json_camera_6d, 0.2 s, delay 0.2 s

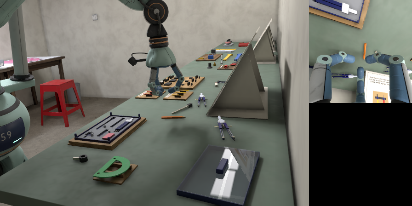R 31 -30 889, 11 96 26, 58 -28 76, 28, tips 0 -23 132, 18 11 132, -18 11 132. Base. Camera 316, -7 -96 -28
{"arm": {"position": [0.031, -0.030, 0.889], "rotation": [-0.804, -0.067, 0.591, 0.584, -0.278, 0.762], "gripper": 0.028, "thumb": [0.000, -0.023, 0.132], "index": [0.018, 0.011, 0.132], "middle": [-0.018, 0.011, 0.132]}, "base": [0.000, 0.000, 0.000]}

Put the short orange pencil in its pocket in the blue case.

{"arm": {"position": [0.060, -0.013, 0.911], "rotation": [-0.982, 0.024, 0.189, 0.174, -0.287, 0.942], "gripper": 0.015, "thumb": [0.000, -0.020, 0.131], "index": [0.015, 0.009, 0.131], "middle": [-0.015, 0.009, 0.131]}, "base": [0.000, 0.000, 0.000]}
